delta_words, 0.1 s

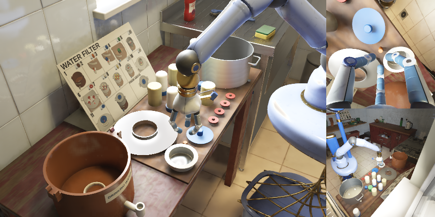R 69 705 787, 1 100 0, -24 0 -97, 27, tips 0 -21 146, 18 11 147, -18 11 147. Base. Camera 805, -1 62 79, 100 1 0

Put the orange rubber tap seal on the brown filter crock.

R down 24 tipaway 0 open 1t500500500i500500500m500500500
